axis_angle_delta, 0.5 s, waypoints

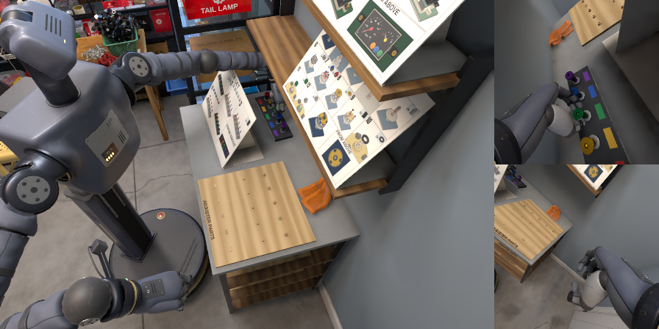R 442 -300 352, 0 0 -100, 76 65 0, 11, tips 17 28 107, 17 66 108, 6 43 74, -10 40 66, -21 39 60. L 451 648 66, -10 10 -99, -71 69 14, 21, tips 14 -29 124, 23 -64 125, 6 -65 125, -10 -43 56, -22 -42 51. Base. Camera 661 -401 1082, -19 55 -81, 95 31 -1

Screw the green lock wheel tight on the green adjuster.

right position: 0.0 0.0 0.0; gripper: 1.2; thumb: 0.0 0.0 0.0; index: 0.0 0.0 0.0; middle: 0.0 0.0 -0.1; ring: 0.0 0.0 0.0; little: 0.0 0.0 -0.1
left position: 0.0 0.2 0.8; rotation: -0.01 0.01 1.00 38.5; gripper: 2.7; thumb: 0.0 0.3 0.0; index: 0.0 -0.3 0.0; middle: 0.0 -0.3 0.0; ring: 0.0 0.1 0.1; little: 0.0 0.0 0.0
base: 0.0 0.0 0.0
